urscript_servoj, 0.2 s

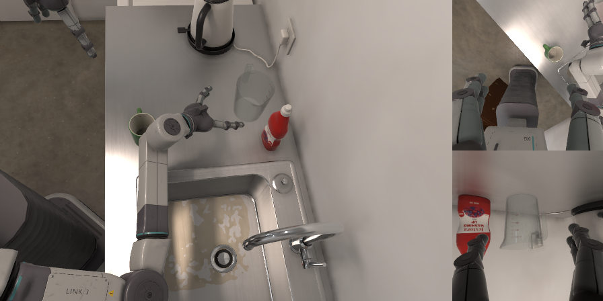R joints 37 51 -49 105 -1 -57 -19, 707 -350 116, 88 -17 -44, 19 98 0, 126, tips 0 -75 145, 12 74 147, -12 74 146. L joints 113 6 -76 64 -79 112 -28, 487 -56 390, 0 0 -100, 0 -100 0, 126, tips 0 75 145, 12 -74 147, -12 -74 147. Torso joints 306. Camera 258 -578 945, 38 15 -91, 59 -80 12
servoj([0.6491, 0.8934, -0.8569, 1.8316, -0.0200, -0.9897, -0.3370]) # right
rq_move(0) # right
set_thumb([0.000, -0.075, 0.145]) # right
set_index([0.012, 0.074, 0.147]) # right
set_middle([-0.012, 0.074, 0.146]) # right
servoj([1.9706, 0.1090, -1.3282, 1.1189, -1.3839, 1.9564, -0.4844]) # left
rq_move(0) # left
set_thumb([0.000, 0.075, 0.145]) # left
set_index([0.012, -0.074, 0.147]) # left
set_middle([-0.012, -0.074, 0.147]) # left
set_torso([0.306])

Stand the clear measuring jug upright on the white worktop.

servoj([0.6720, 0.8647, -0.8637, 1.7705, -0.0173, -0.9598, -0.3513]) # right
set_thumb([0.000, -0.076, 0.146]) # right
set_middle([-0.012, 0.074, 0.147]) # right
servoj([1.9703, 0.1085, -1.3286, 1.1175, -1.3842, 1.9563, -0.4854]) # left
